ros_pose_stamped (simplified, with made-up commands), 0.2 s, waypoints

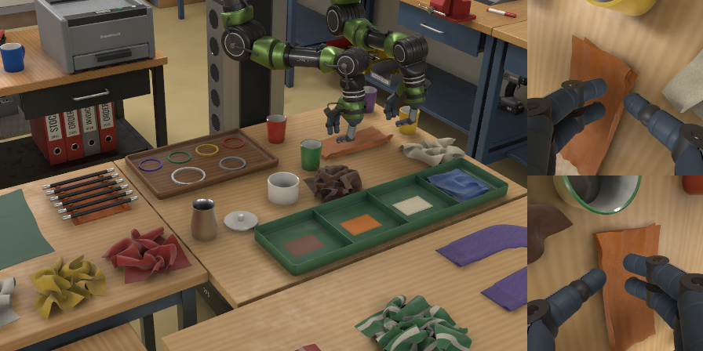R 438 -26 91, -46 0 -89, -89 1 46, 15, tips 0 -16 146, 12 15 146, -12 15 147. L 439 191 89, -45 0 -89, 88 18 -45, 14, tips 0 16 146, 12 -15 147, -12 -15 146. Base. Camera 1860 -1159 1003, -73 46 -50, 52 85 1
right_pose: {position: {x: 0.4380, y: -0.0259, z: 0.0905}, orientation: {x: 0.683, y: -0.691, z: -0.168, w: 0.168}}
right_gripper: {position: 0.0146}
right_thumb: {thumb_x: 0.0000, thumb_y: -0.0163, thumb_z: 0.1455}
right_index: {index_x: 0.0115, index_y: 0.0154, index_z: 0.1464}
right_middle: {middle_x: -0.0115, middle_y: 0.0153, middle_z: 0.1466}
left_pose: {position: {x: 0.4390, y: 0.1914, z: 0.0889}, orientation: {x: -0.625, y: -0.746, z: 0.149, w: 0.178}}
left_gripper: {position: 0.0144}
left_thumb: {thumb_x: 0.0000, thumb_y: 0.0162, thumb_z: 0.1457}
left_index: {index_x: 0.0115, index_y: -0.0153, index_z: 0.1465}
left_middle: {middle_x: -0.0115, middle_y: -0.0153, middle_z: 0.1463}
base: {forward: 0.0000, left: 0.0000, turn_left: 0.000}

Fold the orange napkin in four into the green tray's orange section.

right_pose: {position: {x: 0.4371, y: -0.0265, z: 0.0924}, orientation: {x: 0.684, y: -0.691, z: -0.165, w: 0.164}}
right_gripper: {position: 0.0165}
right_thumb: {thumb_x: 0.0000, thumb_y: -0.0207, thumb_z: 0.1455}
right_index: {index_x: 0.0115, index_y: 0.0194, index_z: 0.1463}
right_middle: {middle_x: -0.0115, middle_y: 0.0192, middle_z: 0.1466}
left_pose: {position: {x: 0.4376, y: 0.1913, z: 0.0899}, orientation: {x: -0.619, y: -0.753, z: 0.144, w: 0.171}}
left_gripper: {position: 0.0165}
left_thumb: {thumb_x: 0.0000, thumb_y: 0.0201, thumb_z: 0.1457}
left_index: {index_x: 0.0115, index_y: -0.0194, index_z: 0.1466}
left_middle: {middle_x: -0.0115, middle_y: -0.0192, middle_z: 0.1463}
base: {forward: -0.0001, left: 0.0001, turn_left: 0.000}
